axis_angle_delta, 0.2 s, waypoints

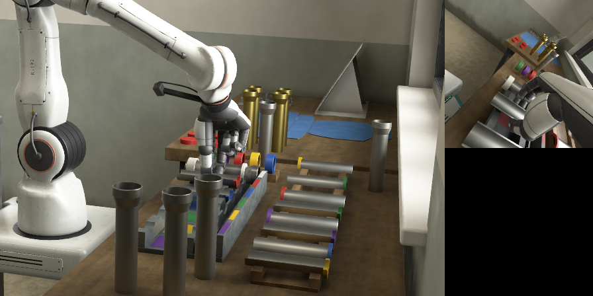R 386 128 56, 0 1 -100, -1 100 1, 36, tips 22 39 177, 34 95 178, 9 96 178, -14 60 79, -31 60 72. Camera 750 -1450 495, -20 95 -23, 97 22 5

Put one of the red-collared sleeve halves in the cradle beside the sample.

position: 0.0 0.1 -0.5; rotation: 0.35 -0.78 -0.52 0.1; gripper: 2.1; thumb: 0.1 1.4 -0.3; index: -0.1 -0.8 -0.2; middle: 0.0 -0.7 -0.2; ring: -0.1 0.0 0.0; little: 0.1 -0.1 0.0
